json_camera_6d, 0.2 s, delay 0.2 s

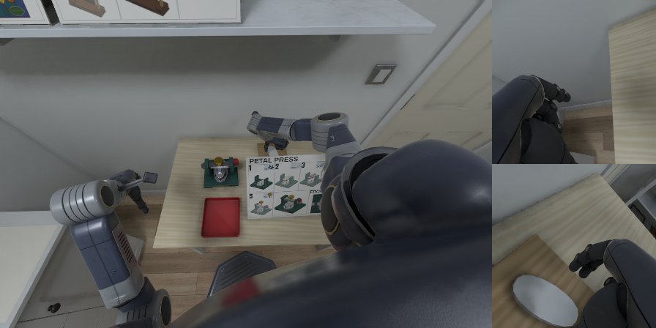R 147 -84 904, -1 55 84, 96 -23 16, 72, tips 15 4 124, 24 91 125, 6 91 125, -10 41 66, -21 39 60. L -325 92 546, 0 55 84, 46 74 -49, 72, tips 15 12 123, 16 -106 124, 6 -43 74, -10 -40 66, -21 -39 60. Base. Head -27 57. Camera 788, 0 -55 -84
{"right": {"position": [0.147, -0.084, 0.904], "rotation": [-0.275, -0.806, 0.523, 0.961, -0.226, 0.158], "gripper": 0.072, "thumb": [0.015, 0.004, 0.124], "index": [0.024, 0.091, 0.125], "middle": [0.006, 0.091, 0.125], "ring": [-0.010, 0.041, 0.066], "little": [-0.021, 0.039, 0.060]}, "left": {"position": [-0.325, 0.092, 0.546], "rotation": [0.890, -0.380, 0.250, 0.455, 0.744, -0.489], "gripper": 0.072, "thumb": [0.015, 0.012, 0.123], "index": [0.016, -0.106, 0.124], "middle": [0.006, -0.043, 0.074], "ring": [-0.010, -0.040, 0.066], "little": [-0.021, -0.039, 0.060]}, "base": [0.000, 0.000, 0.000], "head": [-0.472, 0.989]}

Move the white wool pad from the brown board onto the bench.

{"right": {"position": [0.153, -0.080, 0.904], "rotation": [-0.266, -0.804, 0.532, 0.964, -0.219, 0.150], "gripper": 0.072, "thumb": [0.015, 0.003, 0.124], "index": [0.024, 0.091, 0.125], "middle": [0.006, 0.090, 0.125], "ring": [-0.010, 0.041, 0.066], "little": [-0.021, 0.039, 0.059]}, "left": {"position": [-0.325, 0.092, 0.545], "rotation": [0.890, -0.380, 0.250, 0.455, 0.745, -0.488], "gripper": 0.072, "thumb": [0.015, 0.012, 0.123], "index": [0.016, -0.106, 0.124], "middle": [0.006, -0.043, 0.074], "ring": [-0.010, -0.040, 0.066], "little": [-0.021, -0.039, 0.059]}, "base": [0.000, 0.000, 0.000], "head": [-0.472, 0.988]}
